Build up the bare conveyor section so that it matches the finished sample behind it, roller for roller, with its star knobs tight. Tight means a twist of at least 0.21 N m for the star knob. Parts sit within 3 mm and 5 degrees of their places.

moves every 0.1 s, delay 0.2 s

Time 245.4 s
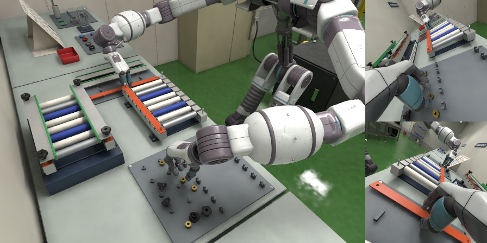C541 R426678514503600498554496416020t522537653i533577655m509577654e470623627 L501670375500600500579500438022t521463653i534421654m509421654e626605380

R500493499
R500485499
R500474500
R501467500
R501456500e493482502
R503450499500498500500e492480500
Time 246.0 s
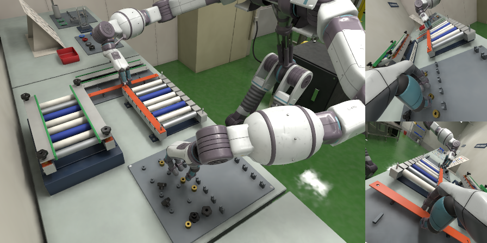C541 R426672514503600498554497416020t522537653i534577655m509577654e469621627 L501670375500600500579500438022t521463653i534421654m509421654e626605380

R511456496500492500500e492484494
R522470491500486499500e492492487
R528484487501482499500
R529495486501481499500
R530500485500480499500
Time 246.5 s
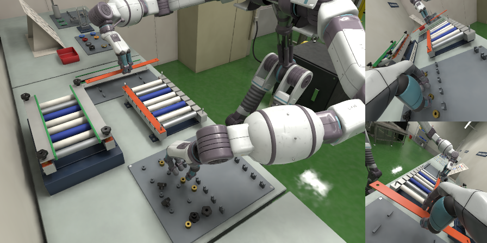C541 R431651513503600498562497422020t522537653i534577655m509577654e466613626 L501670375500600500579500438022t521463653i534421654m509421654e626604380

R530501486500480499500
R531500486500480499500
R530500487500480499500
R531500486500480499500
R531500486500480500500
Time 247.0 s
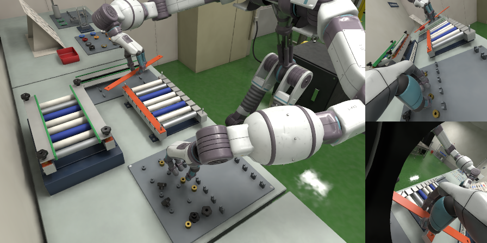C541 R446650506504600499585496448020t522537653i534577655m509577654e464616616 L501670375500600500579500438022t521463653i534421654m509421654e626604380

R530500486501480500500e495501476
R530500486501481499500
R530499486500481499500e495498476
R531500486500480500500e493491477
R530499486500480500500e491485477
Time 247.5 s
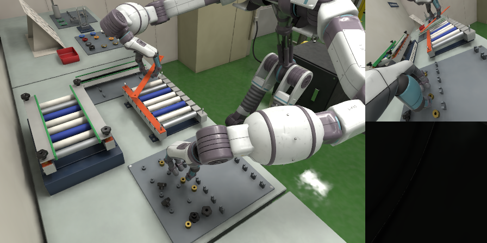C541 R462650499504600500598496481020t522537653i534577655m509577654e462618603 L501670375500600500579500438022t521463653i534421654m509421654e626604380

R531500486500480499500e491481476
R530500486500481499500e490477476
R530499486500481499500e492479474
R530500487500481499500e493480472
R530499487500481500500e494476471
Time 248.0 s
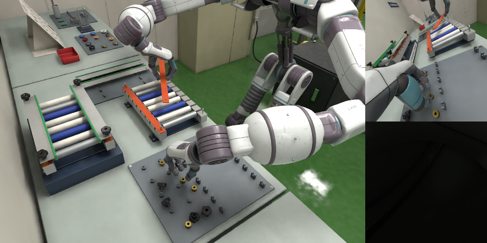C541 R478650493504600501599496516020t522537653i534577655m509577654e458610591 L501670375500600500579500438022t521463653i534421654m509421654e626604380

R528499488500482500500e495476472
R525500489500484499500e497485473
R519506491500487499500e499490478
R514513494500491500500t502527491e499491484
R507513496e500493492
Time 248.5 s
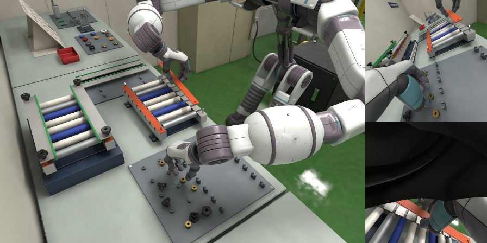C541 R493650487504600503588495547020t522537653i534577655m509577654e455600577 L501670375500600500579500438022t521463653i534421654m509421654e626605380

R503512499500498499500e500501497
R500505500
R500502501500500500500
hold
hold
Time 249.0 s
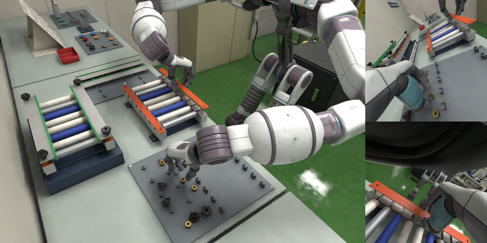C541 R496655485505600503583494555020t521537653i534577655m509577654e455598572 L501670375500600500579500438022t521463653i534421654m509421654e626605380

R500500500
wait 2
R498500502
R497500504500501500500
R497502504
R499503502
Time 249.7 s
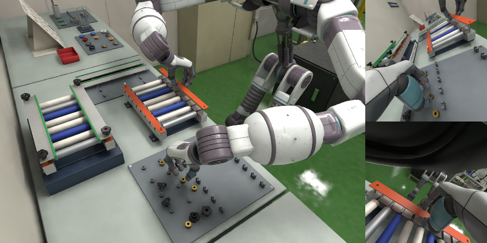C541 R496656485504600503584495555020t521537653i534577655m509577654e455598573 L501670375500600500579500438022t521463653i534421654m509421654e626605380

hold
hold
hold
hold
hold
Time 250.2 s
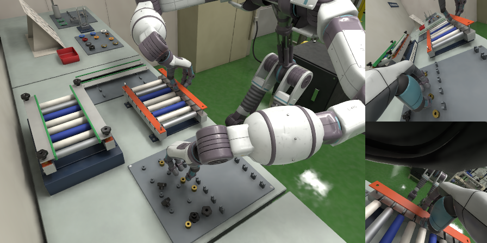C541 R495656486504600503584495554020t521537653i534577655m509577654e455598574 L501670375500600500579500438022t521463653i534421654m509421654e626605380

R500501499
R501503499
R501504499
R500503500
R500503500
R500503500
